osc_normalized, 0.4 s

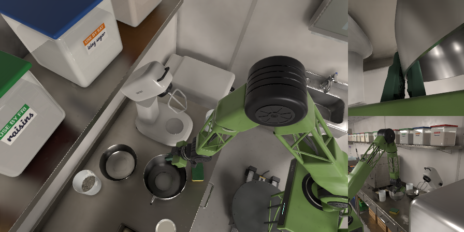R 770 162 171, 60 19 -78, -21 97 7, 7. Base. Camera 617 447 1205, 19 -44 -88, -90 -43 2

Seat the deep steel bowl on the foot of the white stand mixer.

[-0.002, 0.006, -0.001, 0.016, 0.003, 0.000, 1.00, 0.000, 0.000, 0.000]
